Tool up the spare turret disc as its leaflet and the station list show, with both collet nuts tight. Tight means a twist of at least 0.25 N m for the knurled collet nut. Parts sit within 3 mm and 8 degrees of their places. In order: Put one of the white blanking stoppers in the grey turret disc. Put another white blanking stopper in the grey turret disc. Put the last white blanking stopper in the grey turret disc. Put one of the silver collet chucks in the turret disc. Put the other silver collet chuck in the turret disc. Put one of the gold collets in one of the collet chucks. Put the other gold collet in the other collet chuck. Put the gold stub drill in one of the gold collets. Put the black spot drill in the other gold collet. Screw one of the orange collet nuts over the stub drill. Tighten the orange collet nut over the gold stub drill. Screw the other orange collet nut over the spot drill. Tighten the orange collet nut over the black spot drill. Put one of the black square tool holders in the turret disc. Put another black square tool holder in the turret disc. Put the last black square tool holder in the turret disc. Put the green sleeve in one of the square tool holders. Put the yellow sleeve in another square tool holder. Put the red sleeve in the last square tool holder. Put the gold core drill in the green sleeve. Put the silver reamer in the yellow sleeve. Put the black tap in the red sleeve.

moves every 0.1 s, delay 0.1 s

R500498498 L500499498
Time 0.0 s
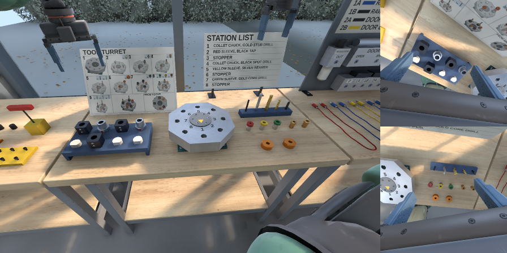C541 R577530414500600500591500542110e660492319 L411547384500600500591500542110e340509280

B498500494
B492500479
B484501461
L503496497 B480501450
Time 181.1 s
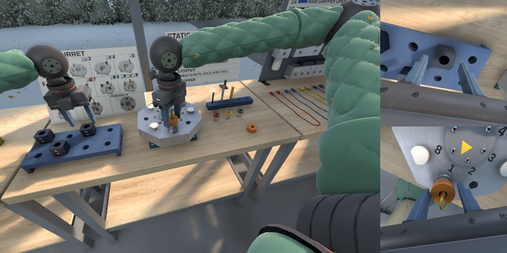C541 R487584357500600500551500586050e611514376 L405590361501600500596499527058e324538263

R501499499500500500490
R501499499500500500490
R501499499500500500490
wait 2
R500499499500522500500e496495500
R501499499500544500500
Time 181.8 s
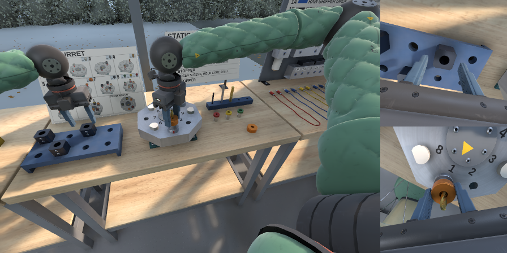C541 R487584357499600500550500587041e611514376 L405590361501600500596499527058e324538263

R501499499500555500500e496490498
R501499499499555500500
R501499499499556500500e496492499
R501499499500555500500
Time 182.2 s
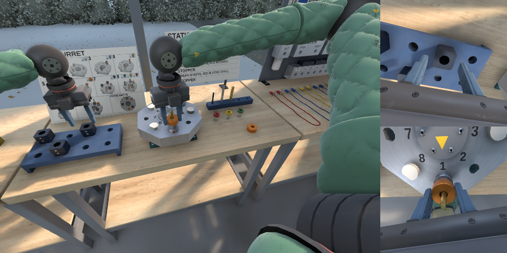C541 R487584357500600500593500536041e610510375 L405590361501600500596499527058e324538263

R501499499500556500500e495489498
R501499499500557500500
R501499499500556500500e496488497
R501499499500556500500
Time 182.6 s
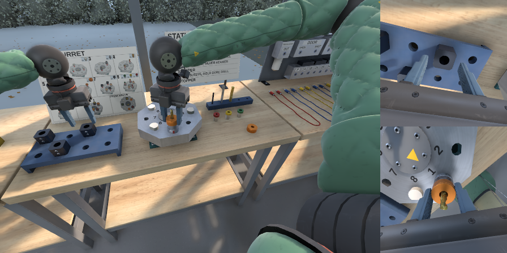C541 R487584357500600500592500460041e610505373 L405590361501600500596499527058e324538263

R501499499500555500500e495489498
R501499499500556500500
R501499499500556500500e494488497
R502499499500556500500
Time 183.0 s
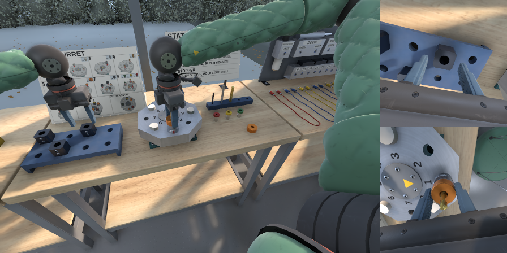C541 R487584357499600500536500407041e609500372 L405590361501600500596499527058e324538263

R502499499500556500500e494487496
R502499499499556500500
R501499499499556499500e492484496
R501499499499554499500
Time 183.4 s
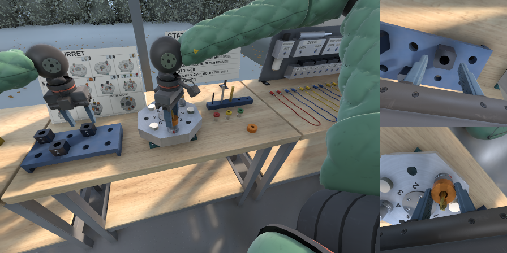C541 R487584357499600500459500409041e608495369 L405590361501600500596499527058e325538263

R501499498500555499500e491484496
R501499499500556500500e492484495
R501499499500556500500
R501499498500555500500e490483494
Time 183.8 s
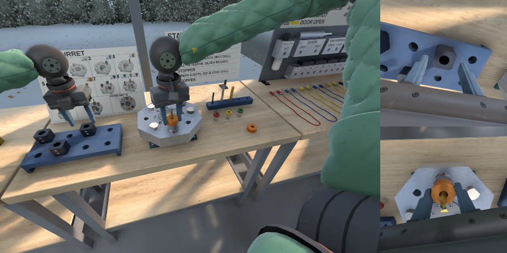C541 R487584357499600500407500464041e606487366 L405590361501600500596499527058e324538263

R501499498500556500500
R501499498499555500500e488482493
R501499499499555500500
R501499499500553500500
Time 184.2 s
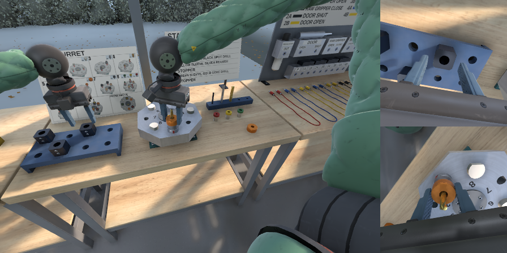C541 R487584357499600500408499540041e603480362 L405590361501600500596499527058e324538263

R501498499500538500500e493496500
R501498499500522500510e498509507
R501498499500510500500
R501498499500500500500
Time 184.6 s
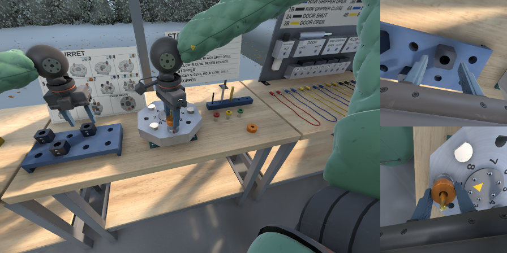C541 R487584357499600500443499582041e602476361 L405590361501600500596499527058e325538264

R501499498500479500500
R500499498500458500500
R500499499500446500500
R500499500500444500500e502523514
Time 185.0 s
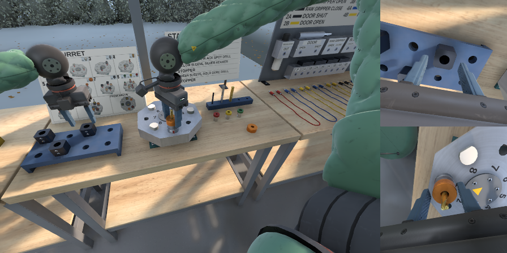C541 R487584357500600500425500566051e604481363 L405590361501600500596499527058e324538264

R501499500500444500500
R501499499501445500500e501519511
R500499499501445500500
R500499499500444500500e500518510
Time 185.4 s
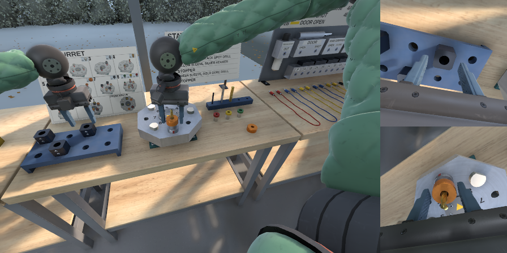C541 R487584357500600500400500493051e606489367 L405590361501600500596499527058e324538263

R500499499500445500500
R500499499500445501500e501517508
R500499499500445501500
R501499499500445500500e500516508
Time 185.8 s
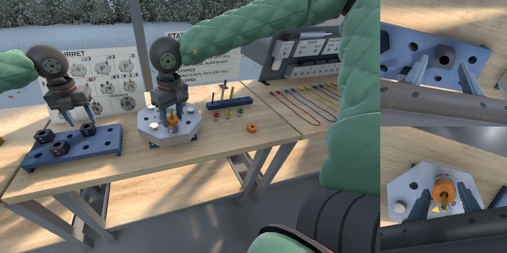C541 R487584357500600500435500424051e608496370 L405590361501600500596499527058e324538263

R501499499501445500500
R500499499501444500500e499514507
R500499499500445500500
R500499499500445500500e498514507
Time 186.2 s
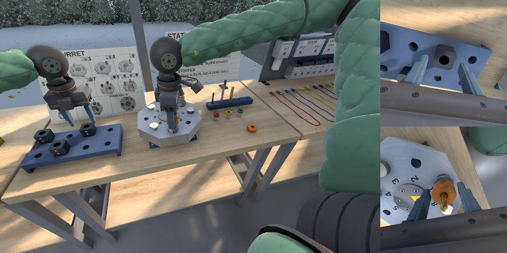C541 R487584357500600500507500400051e609501372 L405590361501600500596499527058e324538263

R500499499500444500500
R500498498500445500500e498513506
R500499498500444500500
R500499499500445500500e499513506
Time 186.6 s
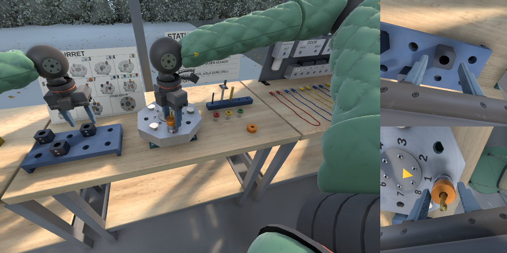C541 R487584357500600500576500435051e610506374 L405590361501600500596499527058e324538263

R500499499500444500500
R500498499500444500500e498513506
R500499499500445500500e498511505
R500499499501444500500
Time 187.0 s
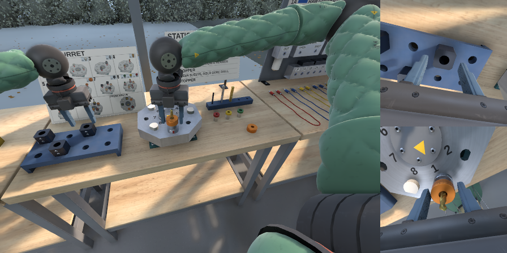C541 R487584357500600500600500507051e610511375 L405590361501600500596499527058e324538263

R500499499501444501500e498511504
R500499499500448500500
R500498499500462500500
R500499499500478500460
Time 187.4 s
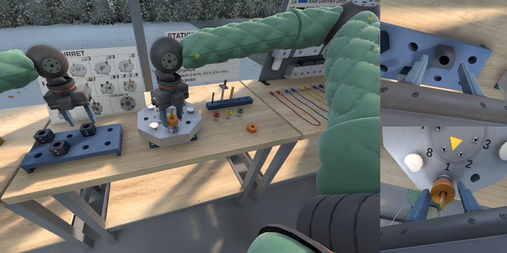C541 R487584357499600500566500575051e611515376 L405590361501600500596499527058e324538263

R500499499500490500460
R500498499500496500460
R500498499500499500460
R501498499500500500490
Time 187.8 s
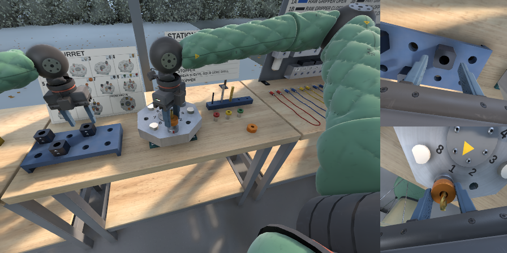C541 R487584357500600500549500587042e611516377 L405590361501600500596499527058e324538263

R501498499500501500490
R501498499500500500490
hold
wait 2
R500499499500522500500e496495500
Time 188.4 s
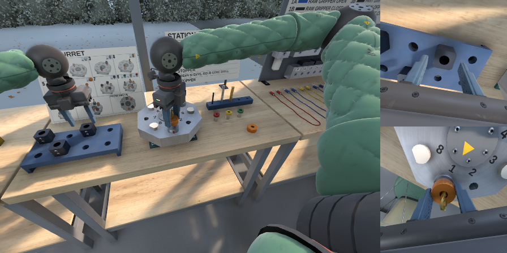C541 R487584357499600500549500587042e611517377 L405590361501600500596499527058e324538263

R500499499500544500500
R500499499500555500500e496491499
R501499499500555500500
R501499499500555500500e496491499
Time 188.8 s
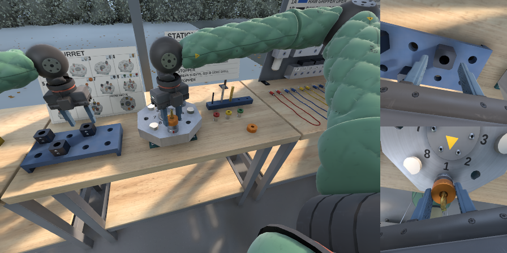C541 R487584357499600500584500554042e610513376 L405590361501600500596499527058e324538263

R501499499500555500500
R501499499500556500500e496489498
R501499500499556500500
R501499500499556500500e496491498
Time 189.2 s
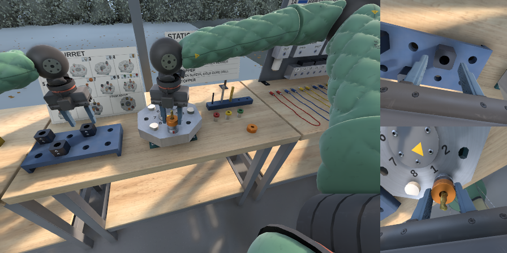C541 R487584357499600500598501480042e610509375 L405590361501600500596499527058e324538263

R501499499500556500500
R502499499500556499500e495489498
R502499499500555499500
R502499499500555499500e495489498
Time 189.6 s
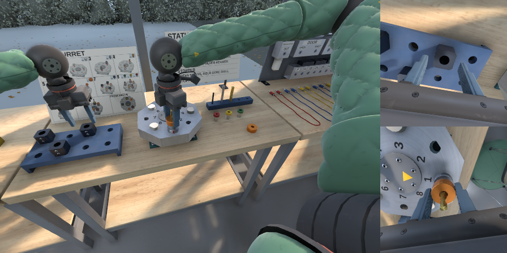C541 R486584357499600500554501416042e610505373 L405590361501600500596499527058e324538263

R502499499500555500500
R502499499500556500500e494487497
R502499499499555500500
R502499499499555499500e493486497
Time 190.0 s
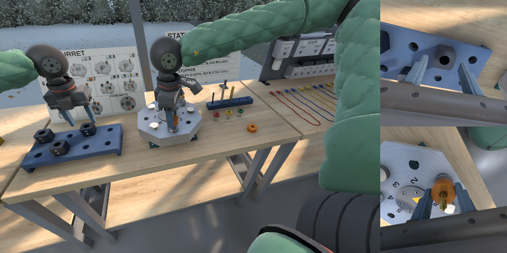C541 R487584357499600500479500402042e609500371 L405590361501600500596499527058e325538263

R502499499499556499500
R502499498500556499500e492486497
R501499498500555500500e492486496
R501499498500556500500
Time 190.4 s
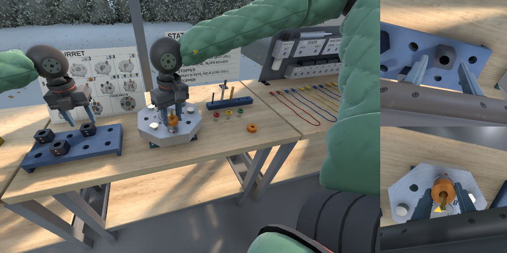C541 R487584357499600500416500445042e608494369 L405590361501600500596499527058e325538263

R501499498499556500500e491485495
R501498498499556500500
R501498498499555500500
R501498498500555499500e489483495
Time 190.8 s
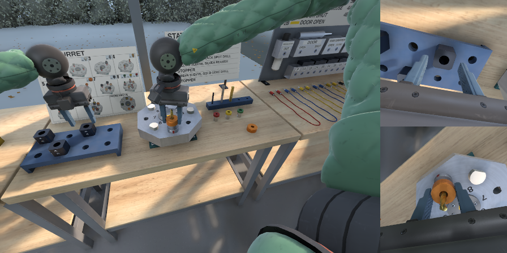C541 R487584357499600500402499522042e606487366 L405590361501600500596499527058e324538263

R501498498500552499500
R501498498500538500500e489486495
R501498498499522500510
R501498499499510500500
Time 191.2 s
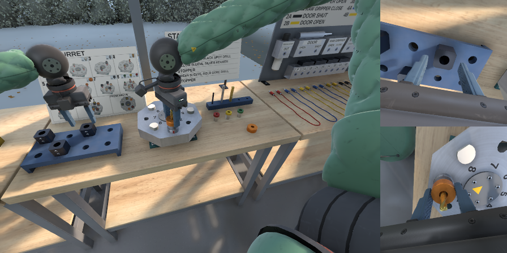C541 R487584357499600501438499579042e603480362 L405590361501600500596499527058e324538263

R501498499500500500500
R500498499500479500500
R500499499500458500500e500517511
R500500499500446500500
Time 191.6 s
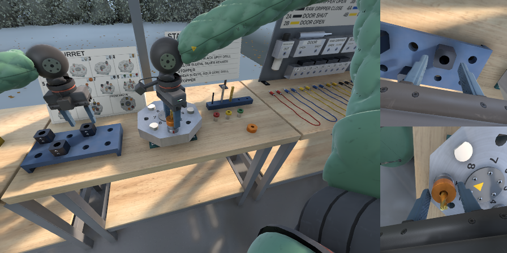C541 R487584357499600500437500578052e604480363 L405590361501600500596499527058e324538263

R501499499501444500500
R501499499501445500500e502521512
R501499499501445500500
R500499498500445500500e500518510
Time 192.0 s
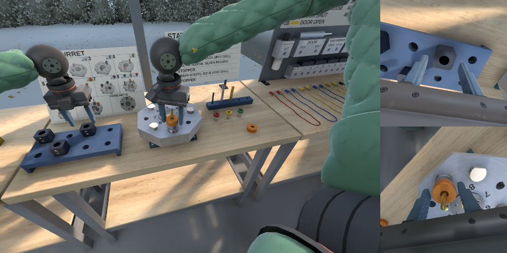C541 R487584357500600500401500512052e606488366 L405590361501600500596499527058e324538263

R500499499500445500500
R500498500500445500500e500517509
R500499499500445500500
R500499499500444500500e499517509
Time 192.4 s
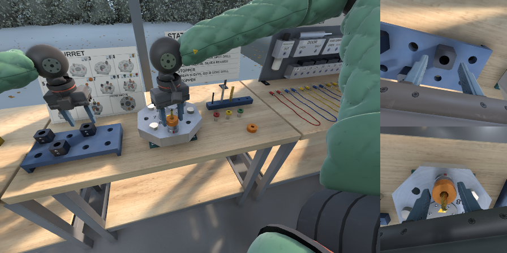C541 R487584357500600500421500439052e608495369 L405590361501600500596499527058e324538263

R501500499500444500500e500516508
R500498499500445501500
R500499498500445501500e500515507
R500499499501444500500
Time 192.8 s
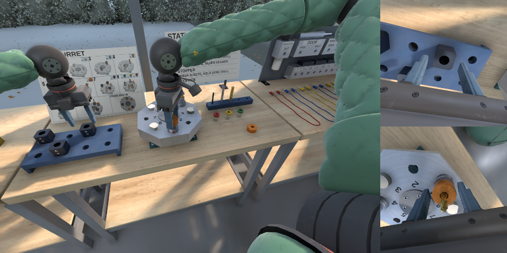C541 R487584357500600500488500401052e609501372 L405590361501600500596499527058e324538263

R500499499501444500500e498515507
R500499499500444500500e499514506
R500499499500445500500
R500498499500444500500e498513506
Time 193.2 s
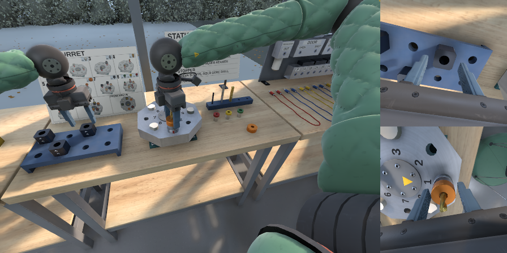C541 R487584357500600500562500421052e610505373 L405590361501600500596499527058e324538263

R501499499500445500500
R500498499500446500500e498513506
R500499499500445500500e498513506
R500499499501445500500
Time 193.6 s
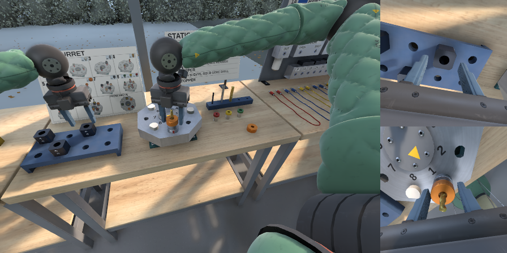C541 R487584357500600500599500489052e610510375 L405590361501600500596499527058e324538263

R500499499501444500500e498512505
R500499499500444500500
R500498499500447500500e498510504
R500499499500461500500
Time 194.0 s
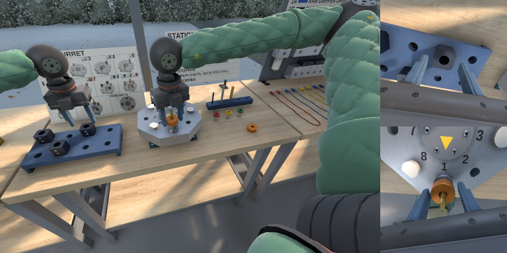C541 R487584357500600500579500562052e610514376 L405590361501600500596499527058e324538263

R500499499500478500460
R500499498500491500460
R500498499500496500460
R500498499500499500460
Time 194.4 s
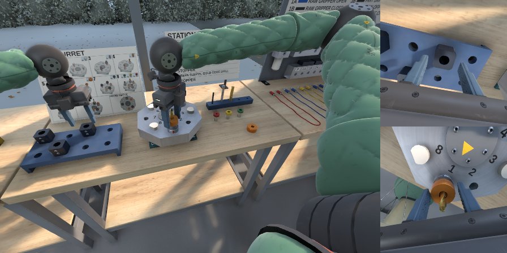C541 R487584357500600500549500587044e611516377 L405589361501600500596499527058e324538263

R500498499500500500490
R500498499501500500490
R500498499501500500490
hold
